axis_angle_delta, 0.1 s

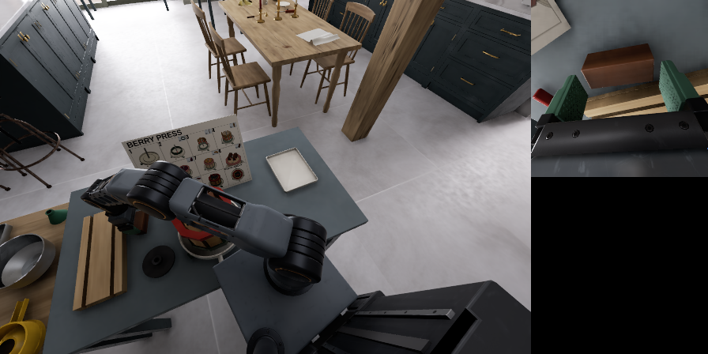R 519 377 819, 0 0 -100, -94 35 0, 92. Base. Camera 0 127 1522, 48 -31 -82, -55 -84 0

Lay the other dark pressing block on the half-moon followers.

position: 0.1 -0.1 -0.5
base: 0.0 0.0 0.0
